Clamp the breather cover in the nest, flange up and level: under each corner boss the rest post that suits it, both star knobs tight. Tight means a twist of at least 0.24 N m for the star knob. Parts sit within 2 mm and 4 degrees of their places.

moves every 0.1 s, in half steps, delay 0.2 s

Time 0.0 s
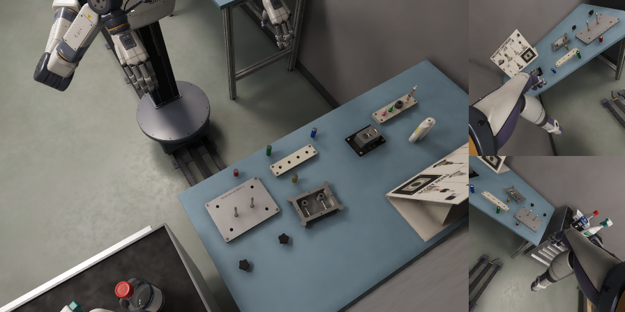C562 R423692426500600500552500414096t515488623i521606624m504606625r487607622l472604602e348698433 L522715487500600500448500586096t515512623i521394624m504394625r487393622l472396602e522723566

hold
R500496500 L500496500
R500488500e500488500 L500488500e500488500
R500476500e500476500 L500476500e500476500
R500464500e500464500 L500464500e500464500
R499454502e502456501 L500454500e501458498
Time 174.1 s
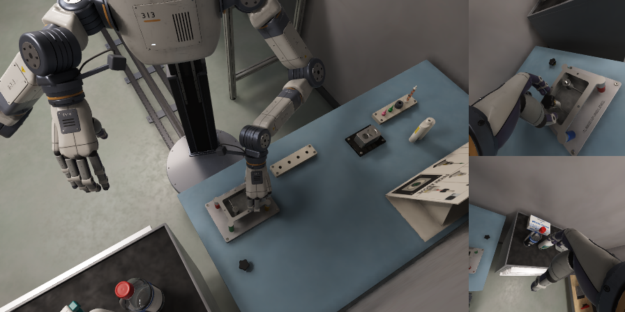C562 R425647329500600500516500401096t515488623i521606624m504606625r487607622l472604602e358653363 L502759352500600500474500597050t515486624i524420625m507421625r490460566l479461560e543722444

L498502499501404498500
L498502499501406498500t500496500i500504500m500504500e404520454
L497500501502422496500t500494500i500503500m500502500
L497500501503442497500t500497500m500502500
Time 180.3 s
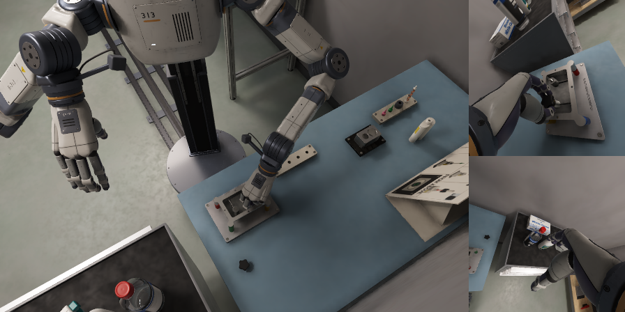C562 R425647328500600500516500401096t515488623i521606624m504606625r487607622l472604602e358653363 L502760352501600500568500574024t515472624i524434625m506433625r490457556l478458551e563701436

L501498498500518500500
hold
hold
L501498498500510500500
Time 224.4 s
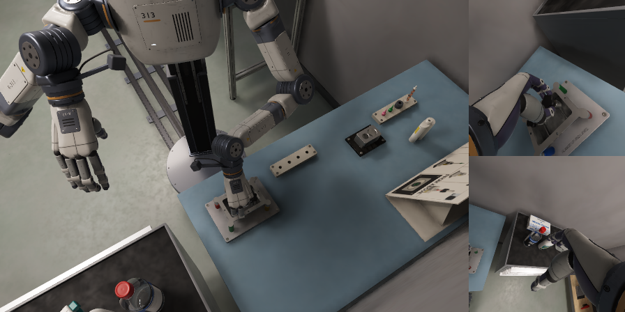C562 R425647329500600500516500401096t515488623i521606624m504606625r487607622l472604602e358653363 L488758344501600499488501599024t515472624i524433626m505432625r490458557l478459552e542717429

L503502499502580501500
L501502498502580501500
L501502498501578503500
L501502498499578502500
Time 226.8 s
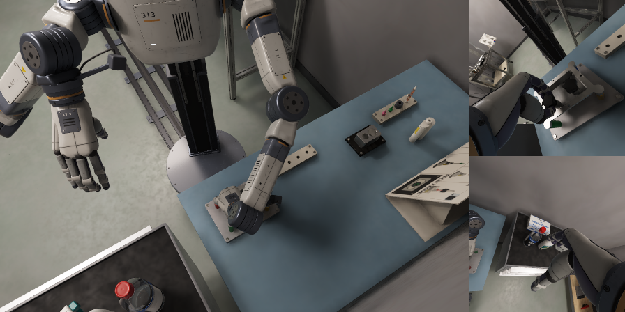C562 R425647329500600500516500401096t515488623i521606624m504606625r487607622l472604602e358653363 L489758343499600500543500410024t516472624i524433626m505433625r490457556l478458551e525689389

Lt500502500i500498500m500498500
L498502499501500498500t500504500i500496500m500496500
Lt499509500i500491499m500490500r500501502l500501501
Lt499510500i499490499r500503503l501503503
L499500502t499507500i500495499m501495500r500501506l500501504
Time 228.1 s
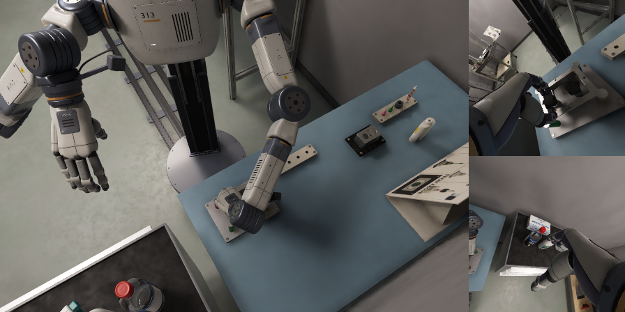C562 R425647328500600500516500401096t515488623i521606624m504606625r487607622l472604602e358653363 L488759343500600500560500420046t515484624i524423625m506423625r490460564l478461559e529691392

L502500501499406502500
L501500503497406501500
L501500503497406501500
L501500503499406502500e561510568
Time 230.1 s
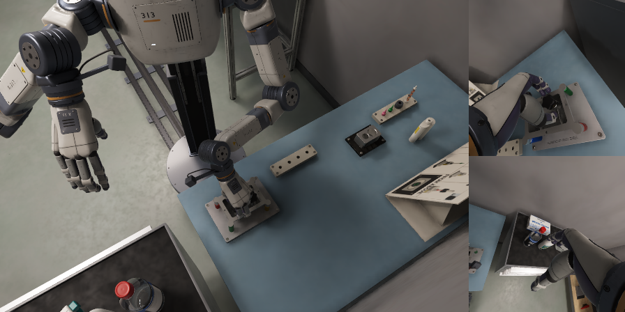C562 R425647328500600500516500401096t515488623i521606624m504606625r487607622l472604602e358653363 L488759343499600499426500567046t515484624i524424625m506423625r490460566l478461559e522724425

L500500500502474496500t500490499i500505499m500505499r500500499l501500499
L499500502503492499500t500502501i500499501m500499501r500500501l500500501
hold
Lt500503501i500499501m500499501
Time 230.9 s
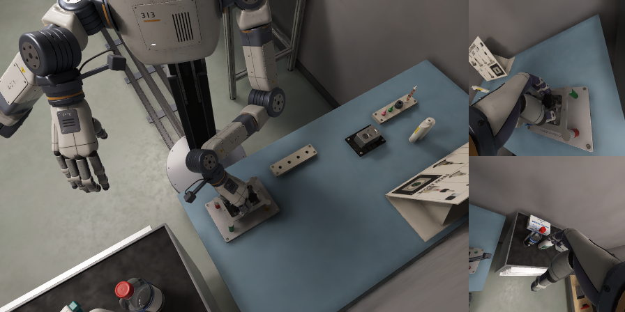C562 R425647328500600500516500401096t515488623i521606624m504606625r487607622l472604602e358653363 L488759343501600500412501548034t515476624i523428625m506428625r490460565l479461559e515724421

Li500505500r500500501
Lt500503501i500499500m500499500
Lt501493499i500503499m500503499r500500499l500500499
Lt501484496i499507498m500507498r500500497l501500497
Lt502480494i499510498m500510497
Li499510498r500500497l501499497
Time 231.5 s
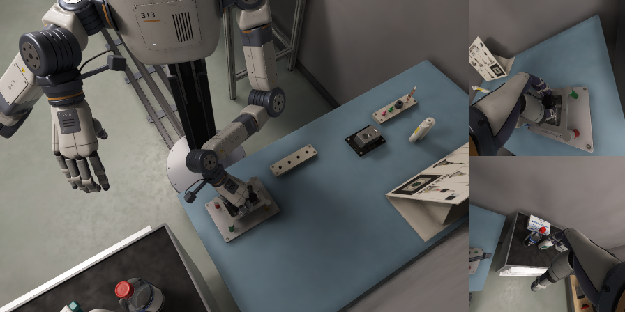C562 R425647328500600500516500401096t515488623i521606624m504606625r487607622l472604602e358653363 L488759343501600500412501548027t515472624i524431625m506430625r490460565l478461559e515724421

Lt502481494i499512497m499511496r500500497l501500497
hold
Lr500500497l500500498
Li498511497r500499497l500500498
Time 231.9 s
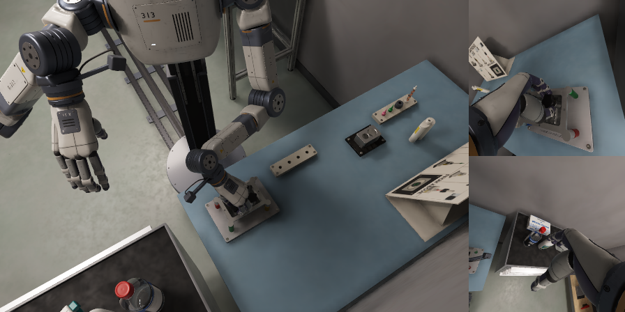C562 R425647328500600500516500401096t515488623i521606624m504606625r487607622l472604602e358653363 L488759343501600500412501548025t515471624i524432625m506431625r490460561l479461555e515724421

hold
Lm500510497r500499498l500499498
L500500500500504500500
L500500500500520500500
L500500500500538500500r500499498l500499499
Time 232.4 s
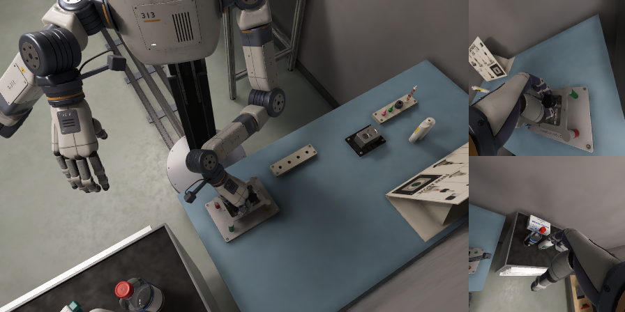C562 R425647328500600500516500401096t515488623i521606624m504606625r487607622l472604602e358653363 L488759343501600500412501548025t515471624i524432625m506431625r490459558l479460553e515724421

L500500500500558500500
L500500500500572500500
L500500500499578502500r499498499l500499499e586478524
L500500500499580502500
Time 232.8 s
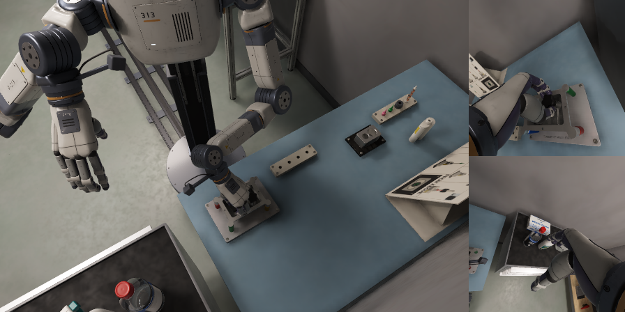C562 R425647329500600500516500401096t515488623i521606624m504606625r487607622l472604602e358653363 L488759343501600500432501573025t516471624i524432625m506432625r490458556l478459551e526723425

L500500500500580500500
L501500498500580500500
L501500498501578503500
L501500498501578503500
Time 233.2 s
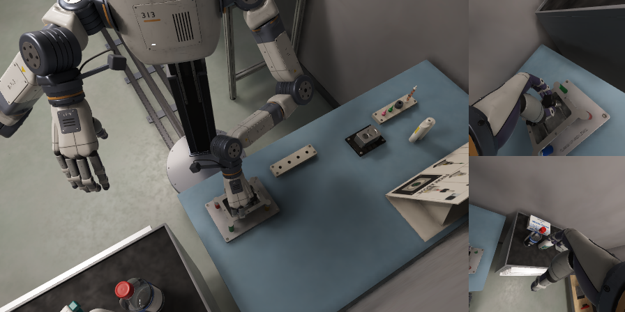C562 R426647329500600500516500401096t515488623i521606624m504606625r487607622l472604602e358653363 L488759344502600500484501599024t516471624i524433625m506432625r490457556l478458551e543716429

L501502498500580500500
L498500499500580500500
L498500499502578501500
L501502498501580503500
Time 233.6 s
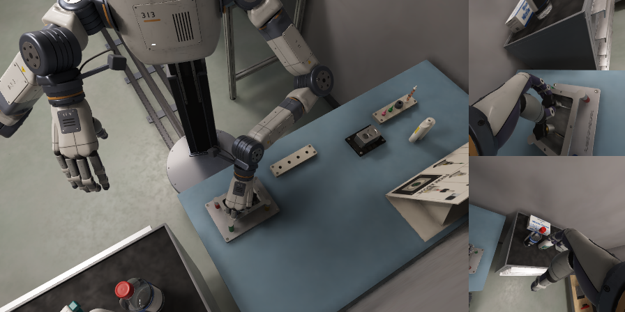C562 R426647329500600500516500401096t515488623i521606624m504606625r487607622l472604602e358653363 L488759344501600500541500591024t516472624i524433625m506432625r490457556l478458551e554706426

L501502498501580503500t500479493
L498502499500580500500
L498502499500580500500
L498500499502580501500
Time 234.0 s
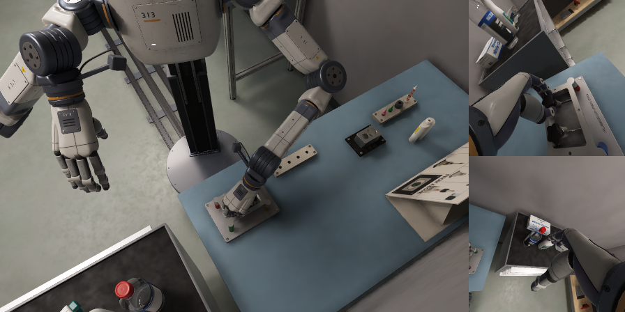C562 R425647329500600500516500401096t515488623i521606624m504606625r487607622l472604602e358653363 L489759343501600499584500555024t516472624i524433625m506433625r490457556l478458551e557698419

L496502498502580501500
L496502498503582499500
L496502498501582498500
L496502498503582499500
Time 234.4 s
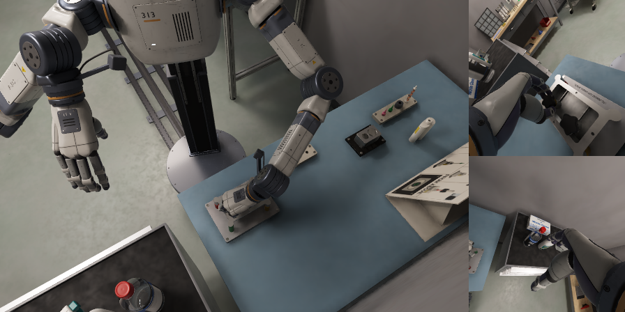C562 R426647329500600500516500401096t515488623i521606624m504606625r487607622l472604602e358653363 L489759343500600499600500501024t516472624i524433625m506433625r490457556l478458551e549696409

L496502498503582499500
L496502498503580499500
L496502498501580498500
L496502500501576498500e436476453
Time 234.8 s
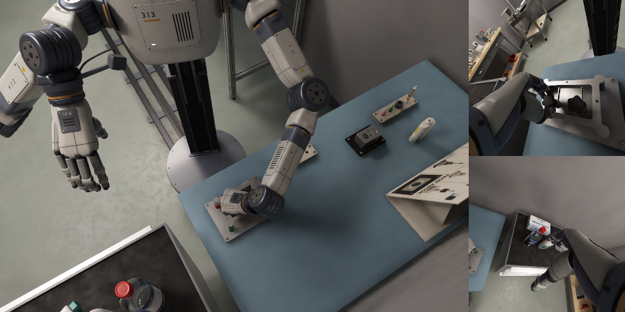C562 R425647329500600500516500401096t515488623i521606624m504606625r487607622l472604602e358653363 L489759343500600499584500445024t516472624i524433625m506433625r490457556l478458551e536693397

L496502500501562498500
L496502500501544498500
L497502501501524498500
Lt498480493m500508497
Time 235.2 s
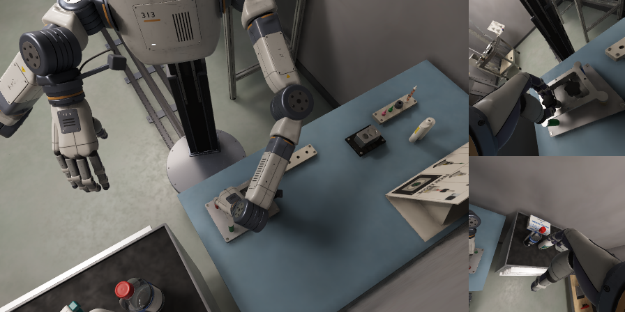C562 R425647329500600500516500401096t515488623i521606624m504606625r487607622l472604602e358653363 L489759343499600499549500413024t516472624i524433625m506433625r490457556l478458551e526689390

hold
hold
Lt499487496i499507498m500506498
Lt500497500i500502500m500502500
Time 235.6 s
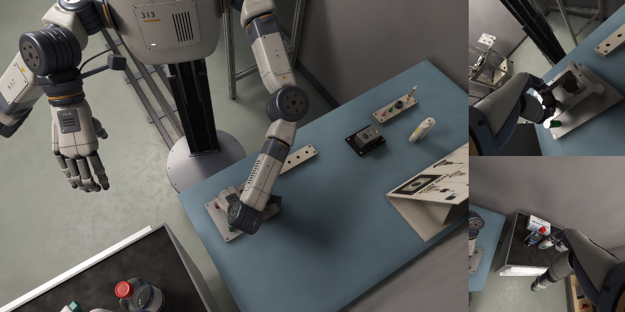C562 R425647329500600500516500401096t515488623i521606624m504606625r487607622l472604602e358653363 L489759343499600499543499410024t516471624i524433625m506432625r490457556l478458551e526689389

Lt500502500i500498500m500499500
Lt500503500i500496500m500497500
Lt500507500i500493500m500493500r500501501l500500501
Lt499510500i499491500m500491500r500502504l500502504
Li499495500m500494500l500501503
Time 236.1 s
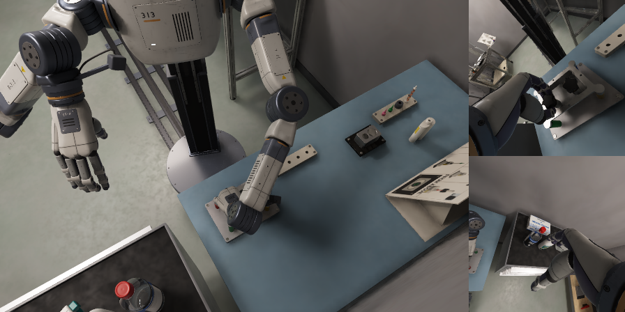C562 R425647328500600500516500401096t515488623i521606624m504606625r487607622l472604602e358653363 L488759343500600499543499410032t516475624i524428625m506429625r490457556l478458551e525689389

Lt499504500r500502506l501501504
Lr500500504
Lr500500504l501502504
L500500500500494500500r500499503
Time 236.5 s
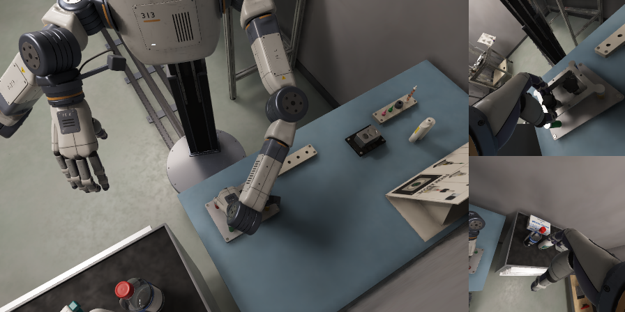C562 R425647329500600500516500401096t515488623i521606624m504606625r487607622l472604602e358653363 L488759343500600499543499410045t515483624i523423625m506423625r490459562l478459555e525689389

L500500500500476500500r500500502l500501503
L500500500500454500500r500500502
L502500501500430500500
L502500501500412500500r500501501e574520549
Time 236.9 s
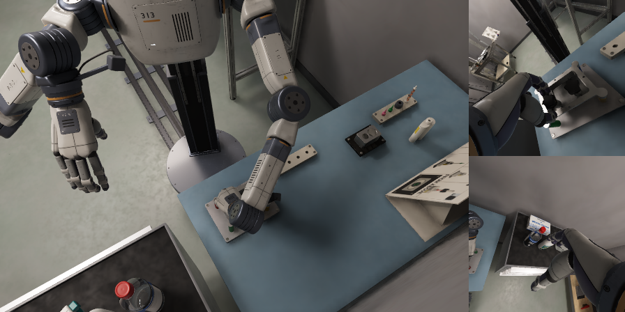C562 R425647328500600500516500401096t515488623i521606624m504606625r487607622l472604602e358653363 L488759343500600500557499418045t515483624i523423625m506423625r490459565l478461559e529690392

L504500502499406502500
L502500501499404502500
L502500501499402502500
L499500502497402501500
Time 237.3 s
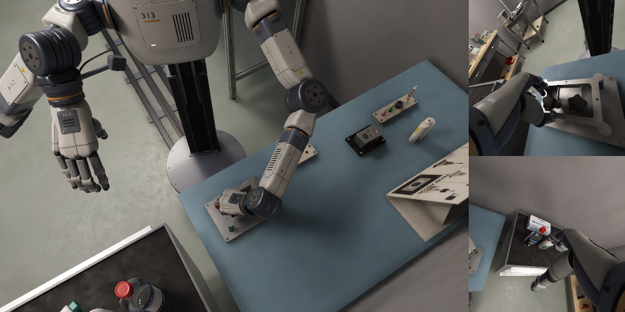C562 R425647328500600500516500401096t515488623i521606624m504606625r487607622l472604602e358653363 L489759343501600500595499470045t515483624i523423625m506423625r490460566l478461559e544695403

L499500502497402501500e560504567
L499498502499404502500e545506560
L499500502499408502500
L497500501497414501500e514524546
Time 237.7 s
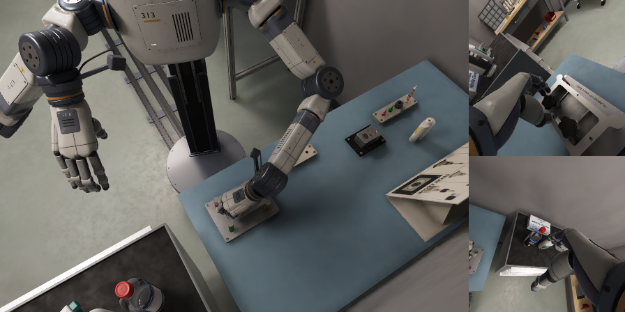C562 R425647328500600500516500401096t515488623i521606624m504606625r487607622l472604602e358653363 L489759343501600500592499539045t515483624i523423625m506423625r490460566l478461559e555697417

L497500501498414499500
L497500501498412499500
L498500499498408499500
L498500499498406499500
